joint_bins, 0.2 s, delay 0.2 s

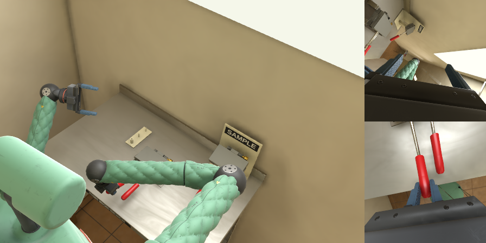R joints 81 5 -108 122 -121 87 123, 450 187 95, 26 0 -97, -2 -100 0, 23. L joints 9 24 31 113 -72 86 64, 642 460 320, 45 -89 0, 35 18 92, 110. Torso joints 799. Camera -50 -414 1348, 60 35 -72, 59 -80 10

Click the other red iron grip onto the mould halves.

130 120 116 130 108 139 142 0 128 128 128 128 128 128 128 255 128
